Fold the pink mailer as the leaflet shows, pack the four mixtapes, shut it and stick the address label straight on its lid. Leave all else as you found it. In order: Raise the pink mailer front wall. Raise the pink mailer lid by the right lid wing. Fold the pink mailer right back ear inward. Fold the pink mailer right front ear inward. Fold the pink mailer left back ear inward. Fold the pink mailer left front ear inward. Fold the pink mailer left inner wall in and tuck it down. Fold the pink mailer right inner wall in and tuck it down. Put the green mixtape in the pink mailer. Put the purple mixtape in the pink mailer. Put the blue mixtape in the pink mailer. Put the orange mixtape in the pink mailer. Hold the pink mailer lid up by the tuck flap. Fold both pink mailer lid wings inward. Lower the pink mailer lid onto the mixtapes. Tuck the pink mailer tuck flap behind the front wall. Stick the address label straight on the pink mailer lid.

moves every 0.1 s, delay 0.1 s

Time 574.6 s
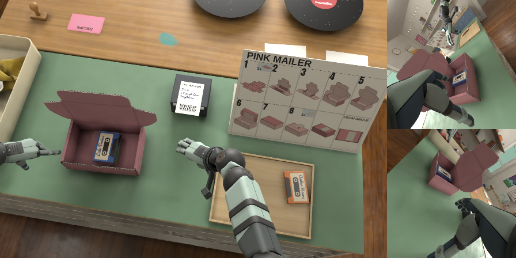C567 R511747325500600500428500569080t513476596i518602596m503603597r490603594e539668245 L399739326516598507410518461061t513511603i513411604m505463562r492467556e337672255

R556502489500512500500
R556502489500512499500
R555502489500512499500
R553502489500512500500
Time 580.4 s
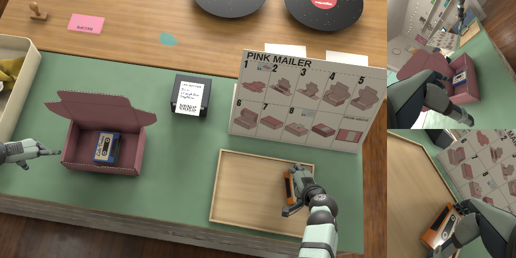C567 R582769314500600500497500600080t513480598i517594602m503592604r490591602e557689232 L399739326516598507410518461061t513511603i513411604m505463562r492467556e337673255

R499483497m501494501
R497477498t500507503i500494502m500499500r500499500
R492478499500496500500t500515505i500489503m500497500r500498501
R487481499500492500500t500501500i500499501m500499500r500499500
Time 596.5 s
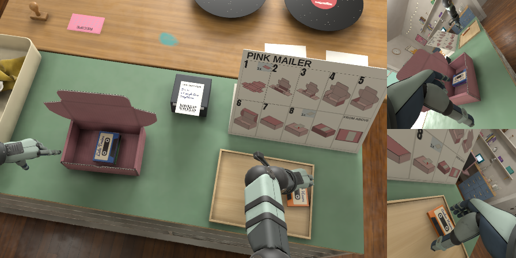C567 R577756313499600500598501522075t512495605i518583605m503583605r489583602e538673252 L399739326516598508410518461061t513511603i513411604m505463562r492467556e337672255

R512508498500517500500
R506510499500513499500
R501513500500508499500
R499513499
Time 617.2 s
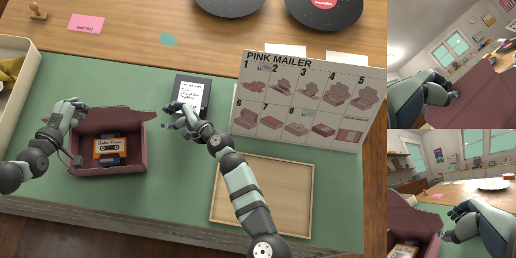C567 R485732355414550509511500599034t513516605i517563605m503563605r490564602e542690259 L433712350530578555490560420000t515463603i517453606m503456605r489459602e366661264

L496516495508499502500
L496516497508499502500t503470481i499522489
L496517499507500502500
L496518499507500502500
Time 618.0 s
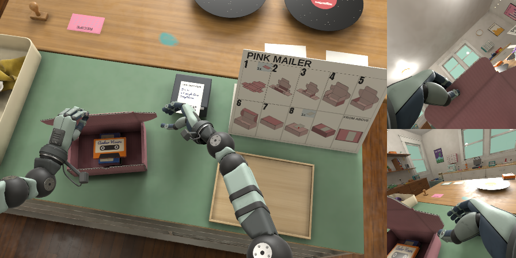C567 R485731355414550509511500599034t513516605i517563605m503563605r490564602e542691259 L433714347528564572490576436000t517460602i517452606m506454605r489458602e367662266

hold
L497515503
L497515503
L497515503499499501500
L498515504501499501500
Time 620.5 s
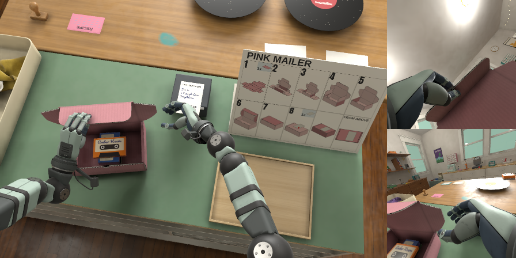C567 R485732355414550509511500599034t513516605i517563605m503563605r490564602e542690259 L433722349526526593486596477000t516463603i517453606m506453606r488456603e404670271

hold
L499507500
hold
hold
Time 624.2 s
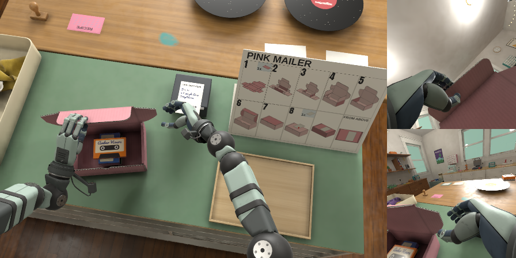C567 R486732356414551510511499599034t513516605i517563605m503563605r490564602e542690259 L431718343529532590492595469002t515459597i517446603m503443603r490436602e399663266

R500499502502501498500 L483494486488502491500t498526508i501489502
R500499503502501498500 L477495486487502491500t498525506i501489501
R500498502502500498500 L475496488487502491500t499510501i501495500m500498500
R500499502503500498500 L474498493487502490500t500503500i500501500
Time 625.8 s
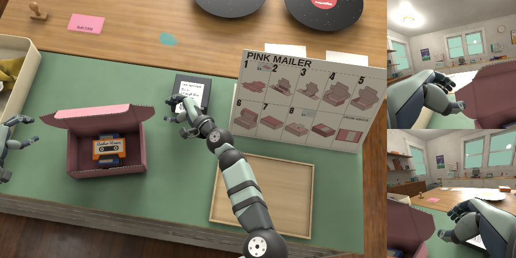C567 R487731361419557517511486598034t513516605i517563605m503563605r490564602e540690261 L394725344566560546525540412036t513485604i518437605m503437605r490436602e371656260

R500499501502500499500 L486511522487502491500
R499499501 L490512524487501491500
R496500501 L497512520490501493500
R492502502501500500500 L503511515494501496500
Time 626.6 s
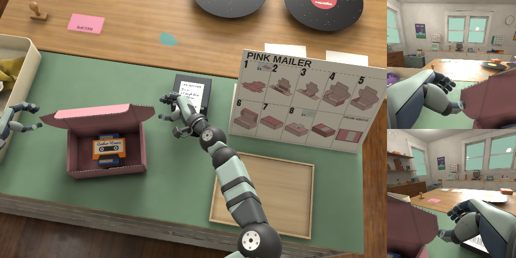C567 R482734363420557519511483598034t513516605i517563605m503563605r490564602e537691264 L394733356575558531527517405036t513485604i518437605m503437605r490436602e368665268

hold
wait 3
R501500498 L501499500
hold
hold
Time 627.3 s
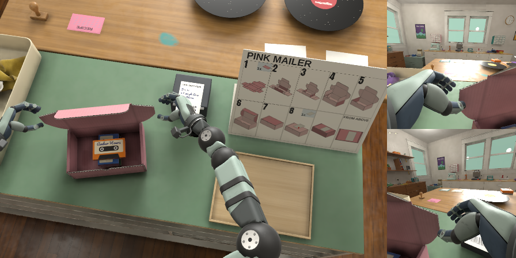C567 R482734363420557519511483598034t513516605i517563605m503563605r490564602e537692264 L394733357575558532527517405036t513485604i518437605m503437605r490436602e368665268

hold
R493499500500499499500 L501502496
R488500501 L504504493500499500500
R485501500500498500500 L506504493500498500500
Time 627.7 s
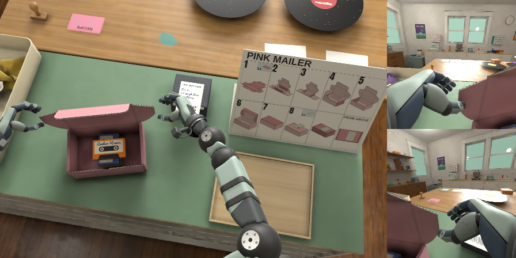C567 R481734363420557518510483598034t513516605i517563605m503563605r490564602e536691265 L394733356575558532527517405036t513485604i518437605m503437605r490436602e369665268

R486502499 L508503495500498500500
R486503498 L511503498
R487503497 L513503500
R492502498 L509502500
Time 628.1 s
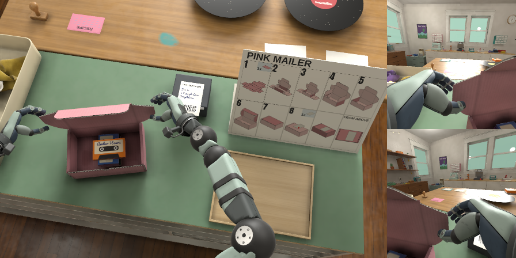C567 R475735363420557517509484598034t513516605i517563605m503563605r490564602e534692267 L399735355574558533529517406036t513485604i518437605m503437605r490436602e372664269

hold
hold
R499498498
hold
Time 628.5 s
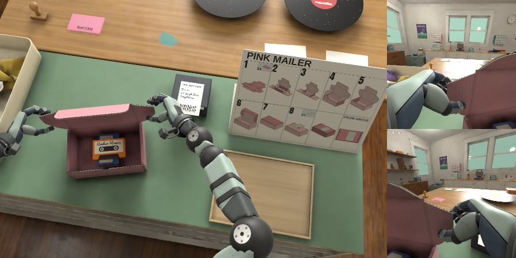C567 R474736363420557517509484598034t513516605i517563605m503563605r490564602e534692267 L400736355574558533529517406036t513485604i518437605m503437605r490436602e372664269

Rt500502500i500498500m500499500r500498500 Lt500498500i500502500m500502500r500501500
Rt500505500i500494500m500495500r500495500 Lt500495500i500505500m500505500r500505500
Rt500505500r500495500 Lt500495500
Rt500505500i500494500m500495500r500495500 Lt500495500i500505500m500505500r500505500
Rt500505500i500494500m500495500r500495500 Lt500496500i500505500m500505500r500505500
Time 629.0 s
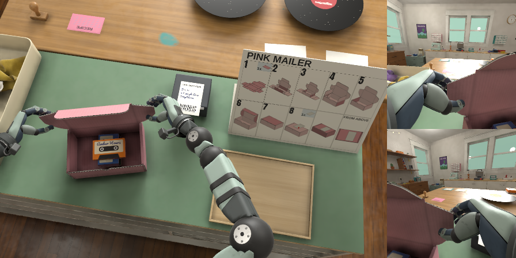C567 R474736363420557517509484598025t513520605i517558606m503559605r490559602e534692267 L400736355574558533529517406027t513481604i518441605m503441605r490441602e372664269

Rt500504500i500494500m500495500r500495500 Lt500496500i500505500m500505500r500504500
Rt500504500i500494500m500495500r500495500 Lt500496500i500505500m500505500r500504500
Rt499504500i500494500m500495500r500494500 Lt500496500i500505500m500505500r500505500
Rt499505500i500494500m500495500r500494500 Lt500496500i500505500m500505500
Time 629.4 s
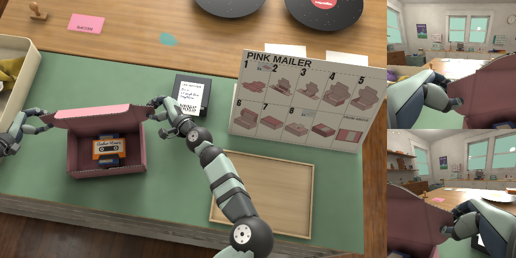C567 R474736363420557517509484598014t513525605i517551606m503553605r490553602e534692267 L400736355574558533529517406017t513476605i518447605m503447605r490446602e372664269

Rt500505500i500494500m500495500r500494500 Lt500495500i500505500m500505500r500505500
Rt500505500i500493500m500495500r500494500 Lt500495500i500506500m500505500r500505500
Rt500505500m500495500r500494500 Lt500495500i500506500m500505500r500505500
Rt500506500m500495500 Lt500495500i500506500m500505500r500505500
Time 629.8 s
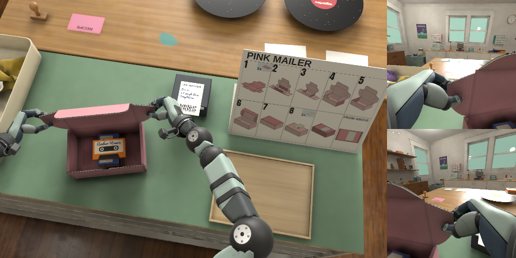C567 R474736363420557517509484598003t513530605i517544606m503547605r490546603e534692267 L400736355574558533529517406005t513471605i518453606m503453605r490452602e372664269

Rt501507498i500495498m500499499r500496499 Lt500495500m500505500r500505500
Rt502521490i499487494m500496497r501496498 Lt500499499i500503499m500501499r500505500
Rt505532481i498480490m501493495r501494497 L500500499t501486494i499510496m500504497r500507500
Rt505535478i497479488m501492495r501494497 Lt503472486i498516492m501507495r500504498
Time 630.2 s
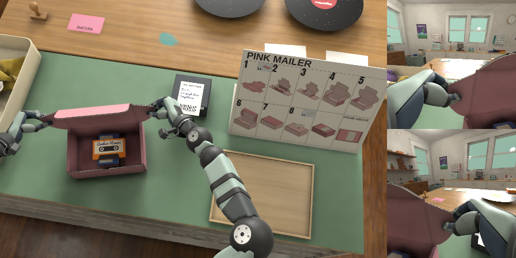C567 R474736363420557517509484598000t513532605i518543605m503544604r490543603e534692267 L400735355574558533529517406000t513469605i518456606m503456605r490457603e372665269

Rt505534479i497478488m501492496 Lt505464479i498521489m501509495r501506497
Rt505533480i497477488 Lr501506497
Li498521488r501506497
Ri497476487 Lt504468480i498522488m501509495
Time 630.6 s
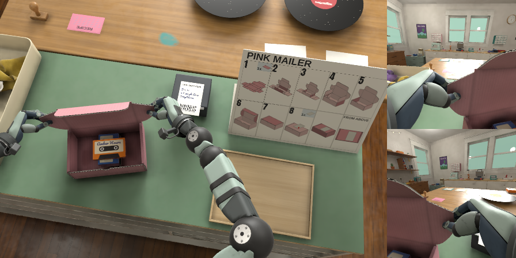C567 R473736363420557517509484598000t513534604i518543606m505543604r489543602e534692267 L400736355574558533529517406000t513466604i517457606m504457604r489458603e372665269

R500499499
hold
hold
R499498497500503500500e502503499 L500499497500497500500
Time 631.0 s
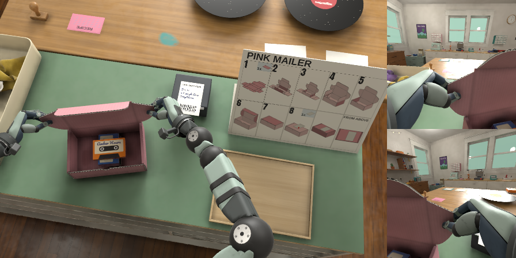C567 R474736363420557517509484598000t514534604i518543606m505543604r489542602e534692267 L400736355574558533529517406000t514467604i518457606m507458604r489459602e372665269

R499498495500506500500e504500497 L501499495500494500500
R500499491500509500500 L502499492500491500500
R499499490501511500500 L503499491500488500500
R499500490500512500500 L503500490500487500500
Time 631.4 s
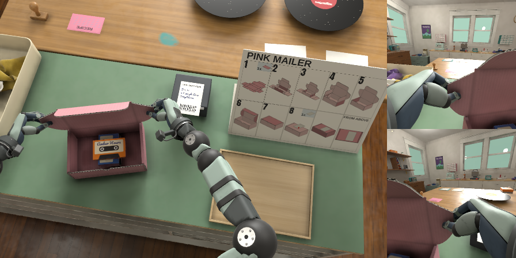C567 R474736361422557525518484597000t513534604i518543606m505543604r489542602e536690264 L400736353571558540538517409000t514467604i518457606m507457604r489458602e377661266

R498499490500513500500 L504499491500488500500
R497499490500513500500 L505499491500488500500m497510494r502507497
R496499491500512500500 L506500491500487500500
R494499491500512500500 L506500492500487500500
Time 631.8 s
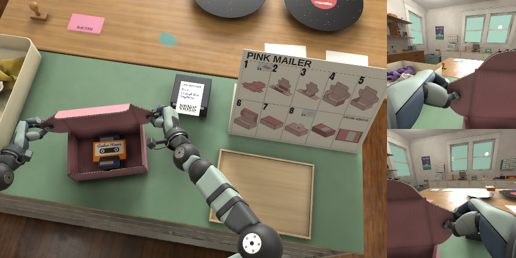C567 R474736358428557539536484592000t513534604i518543606m505543604r489542602e537687262 L402736350562558553554517418000t514466604i518457606m507457604r490458602e385657263

R492499491500512500500 L507500493500488500500
R490500491500512500500 L508500493500488499500
R490500492500512500500 L509500494500488499500
R490500494500510500500 L508500496500490500500
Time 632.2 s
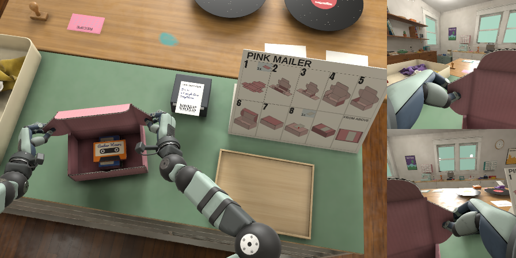C567 R472736355436557551552483584000t514534604i518543606m505543604r490541602e534684264 L403736348551558563568517429000t514466604i518457606m507458604r490460602e395656260

R491499495500507500500 L507500497500492500500
Le506504502
hold
L503500500500500499500
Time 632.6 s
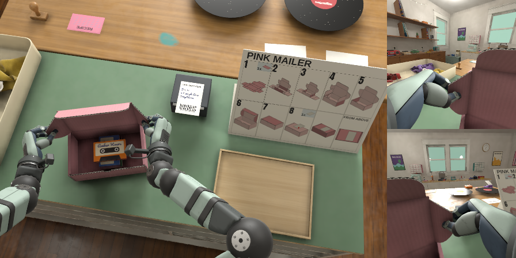C567 R471736354441557557560483578000t514534604i518544606m505542604r490540601e531683265 L405736347545558568574518436000t515466604i518457606m507458604r491461601e398656260

hold
Rt503533480i497475486m499494497
R496500498500500500500
R495500497500502500500 L505501500500499499500e499503504
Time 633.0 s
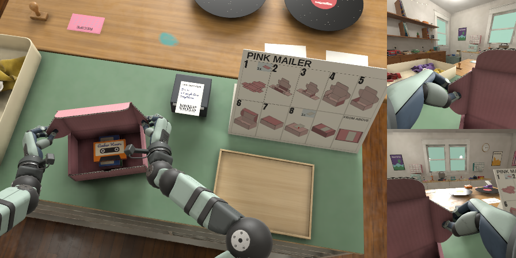C567 R471736354441557557560483578000t514534604i518544606m505542604r490540601e531683265 L405736347545558568575518436000t515466604i518457606m507458604r491461601e398656260

R494500495499504500500 L507501500e499504505
R494500494499506500500 L508501501500498499500e500505505
R493500493500508500500 L509500502500498499500e501505506
R493500494500509500500 L510501504500498499500e502506506
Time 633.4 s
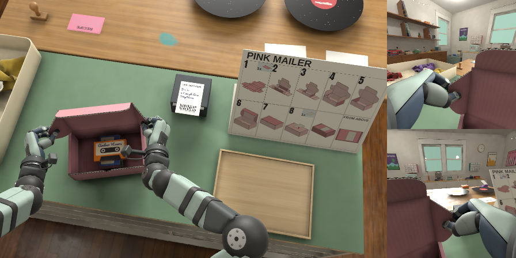C567 R470736353446557562566483573000t514534604i518544606m504542603r490539601e527682268 L406736347543558570577518438000t515466604i518456606m507458604r491462601e398657261

R492500495500509500500i497473485m500495498r500499500 L510501506500498499500i497523487r500502499
R492500495499509500500 L509501505
R492500495499509500500t502532481r500499500 L510501504500499500500e501506506
R492500496500508500500 L510500504500499500500e497506507
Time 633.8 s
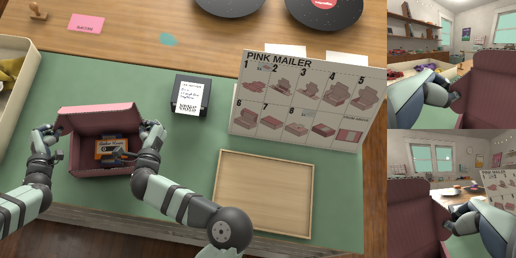C567 R469736351456557569576483563000t515534604i518545606m504542604r490538601e518681272 L409736349540558571579518441000t515466604i518456606m507458604r491463601e400659262

R492500497500506500500 L508500503499499499500e496505507
Rt501532481i497472484r500498499 Le497504505
hold
Ri497473485m500496498
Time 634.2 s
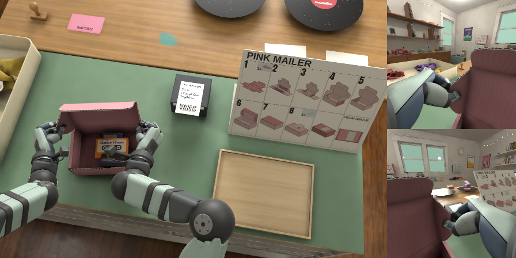C567 R468736351461557572581483557000t515534604i518545606m504542604r490537600e513681274 L410736350539558572580518443000t516467604i518456606m507458604r491464600e398660264

hold
Lt500473485i498517492m497508496r499496500
Lt499504499i500501500m501493500r500493500
Lt497524502i500501500m503493500r501493500
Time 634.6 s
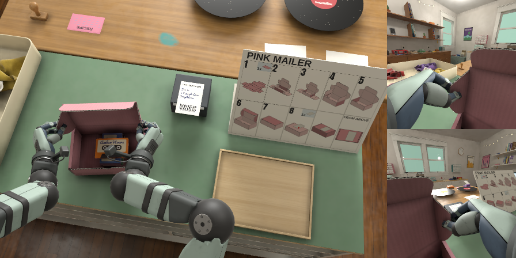C567 R469736351462557572581483556000t515534604i518545606m504542604r490536600e513681274 L410736350539558572580518443000t516466604i518455606m504459604r490462600e398660264

Rt500532481i497472484r501499500 Lt497530502m502492500r501491501
Lt498529500m504492500r500490502
Lt499516498i500502499m503490501r499489502
Lt499506499m503489502r499489502
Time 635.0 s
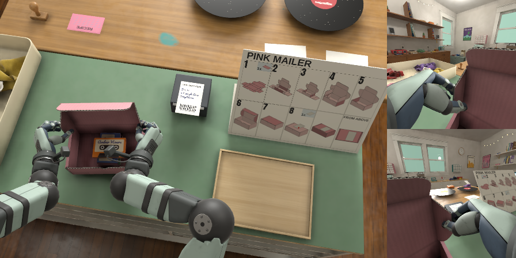C567 R468736351461557572580483557000t515534604i518545606m504542604r490537601e513681274 L411736350539558572580517442031t513496605i518454606m508448603r491451601e398660264

Lt499500500m502489502r499489501
Rt499532481m499497499r500497498 Lt500498500m501493501r500489501
Lt500497500r500489500
Lr500489499
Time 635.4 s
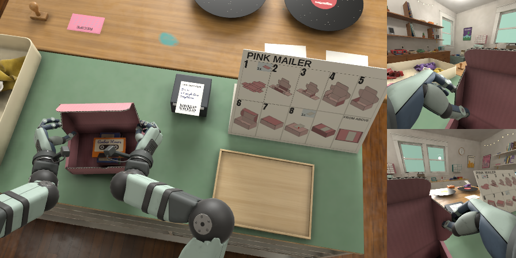C567 R468736351461557572580483557000t514534604i518544606m504542604r490537600e513681274 L411736350539558571580517442038t512497605i518457606m511437606r490437603e398660264

Lr499491499
Rm501498499r501496498
Rt499526486i498479489m500502501r499504503
Rt498494499i500499500m499508500r499510503 Lr500499500
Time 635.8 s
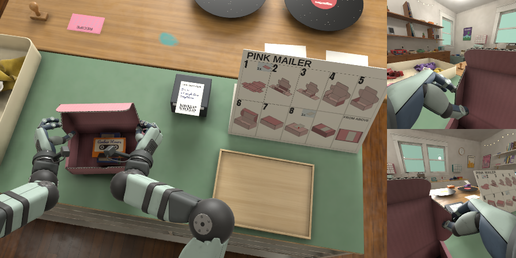C567 R468736351461557572580483557000t514534604i518544606m503542604r490537600e513681274 L411736350539558571580517442036t512496604i518457606m511436605r489427602e398660264

Rt498478501r499510503
Rt498472502i500499500m499508500r500510502
Rt498471500m499510501r499511502
Rt498483499m499511502r498511502
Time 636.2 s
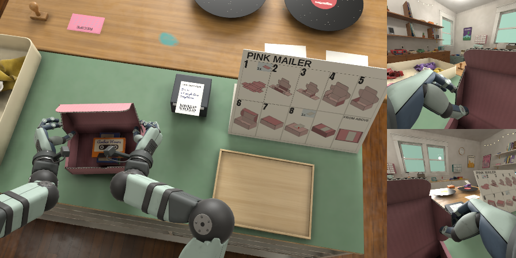C567 R468736351461557572580483557023t512513606i518546606m502551604r489549604e513681274 L411736350539558571580517442036t512496604i518458606m511436605r489426602e398660264

Rt499493499m499511502r498511501
Rt499500500r498511500
Rt500502500r498511500
hold
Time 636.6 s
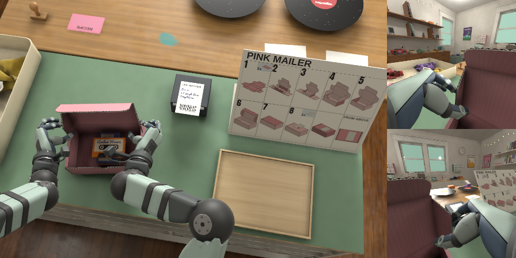C567 R468736351461557572580483557039t510502605i518546607m501563606r486563605e513681274 L411736350539558571580517442036t512496604i518458606m511436605r489426602e398660264

hold
hold
R496499499500500501500 L500500500500500499500
R493499499500500503500 L500500500500499498500
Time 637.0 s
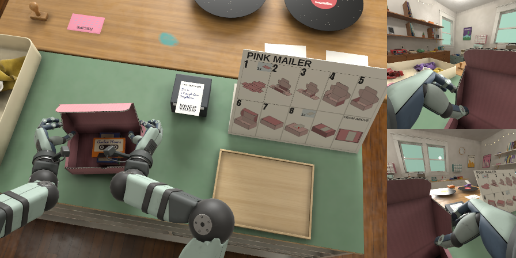C567 R468736351461557572580483557038t511504605i518546607m501563606r485568606e513681274 L411736350540558571580517442036t512496604i518458606m511436605r489426602e398660264

R491499500500499504500 L500499499500499496500
R490499499499499504500 L499499498499499495500
R491499498499499504500 L499499498499499495500
R493499497499499505500 L499499497499498495500
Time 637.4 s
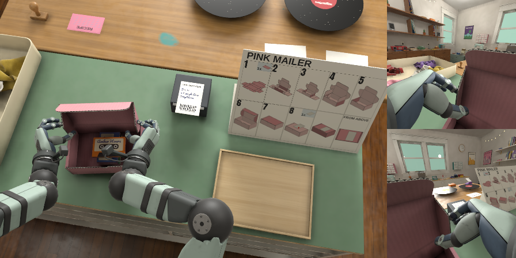C567 R464736351457556571581489558038t511504605i518546607m501563606r485568606e512682275 L411736350542556571581512443036t512496605i518457606m511436605r489426602e396660264

R496500495498500506500 L500500494498498495500
R498501492497501506500 L501501492497498494500
R499502491497502505500 L502502491497498494500
R499503491497502505500 L501502492497498495500
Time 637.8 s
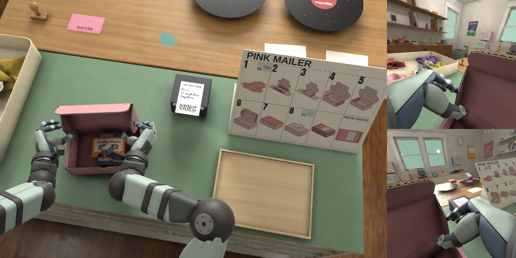C567 R463736349453554569582497558038t511504605i518547607m501563606r485568606e513682274 L411736348544555571584503445037t512496605i518457606m511436605r489426602e394659263

R499504491497502504500 L501503492498498496500
R500505492498502503500 L501504492498498497500
R500504493498501502500 L500504493
R499503495 L500503495499499499500
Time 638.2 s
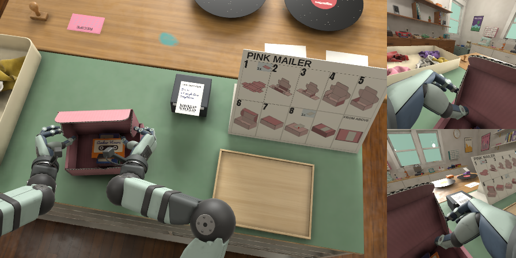C567 R463738346452554569583504555038t511504605i518547607m501563606r485568606e514682275 L412738345545555570585497448037t512496604i518456606m511436605r489426602e394658263

R499501497
hold
hold
R508499499500497500500t502511500i500507500m502501499r504498498 L491499496500503500500t500490500i500489501m496500500r500509500
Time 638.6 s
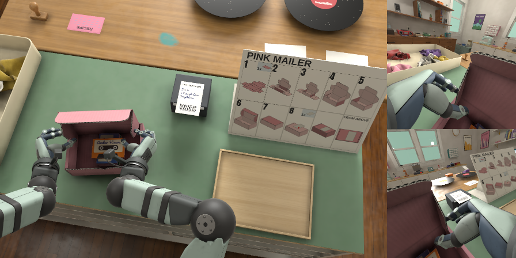C567 R463739345451554568583505555038t511504605i518547607m501563606r485568606e514682275 L412738345545555570586496449037t512496604i518457606m511436605r489426602e394658263

R517498500500494500500t502509500i500524496m502502499r504499498 L482498494500505500500t500491500i500474498m494498500r500508500
R523497501500490500500t502508500i500526494m502502499r503500498e547511480 L476496496501508500500i500472496r500506500
R524496502501487500500r501499498 L475496499501511500500i499478495m497499500
R522496503502485501500i500505499 L477497502502514499500i499495499m498500500
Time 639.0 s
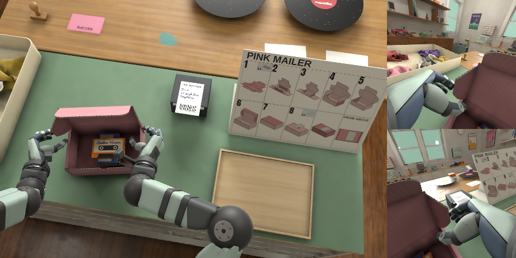C567 R470738345444555563577505564041t512513605i518567603m503565605r489567603e531686267 L404738343551555566581496441041t512487605i518433604m505434606r489434602e380656261

R518495503503483501500i500496503 L482497503503516499500i500504502
R515495504504483501500 L484496504503517499500
R511494505504483501500 L487494504503516500500
R508494507503483501500 L489493505503517500500
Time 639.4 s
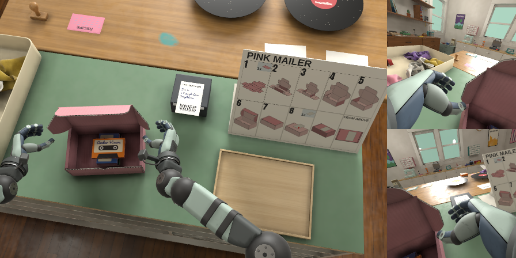C567 R477736347429551548557502582040t513513605i518566605m503565605r489566602e545692256 L397736345567552553563498422040t512487604i518434605m504435606r489434602e360658259

R505494509502483501500i500499500 L491493506503517499500i500501500
R503494512502483501500 L492494508502517498500
R502493513501483501500 L494494510501517498500
R503494513501483502500 L496494512501518498500
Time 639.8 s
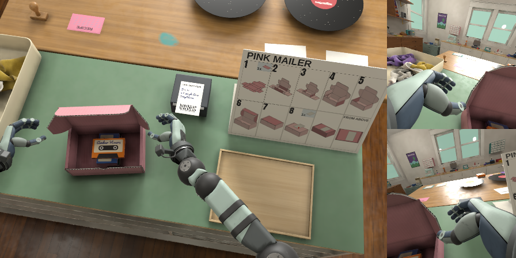C567 R478734351419549533538501593039t513513605i518566605m503565605r489566602e546695255 L394734348578549539545500411040t512487604i518435605m504435606r489434602e350664259

R503493512501483502500 L497494513501518499500
R502494512501483502500 L499494514501517498500
R500493513500484502500 L502493515501516497500
R496493514500484503500 L505494515500516497500
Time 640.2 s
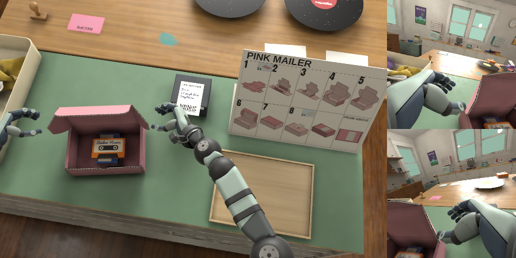C567 R479732356412547512514500599039t513513605i518566605m503565605r489566602e542696261 L394731353586547519521500402040t512487604i518435605m504435606r489434602e347673264

R491493513500484504500 L507494514500516497500
R489495511500486503500 L508495511501514497500
R490496508500490502500 L507496507501510498500
R494497503500495501500 L505497503500505499500
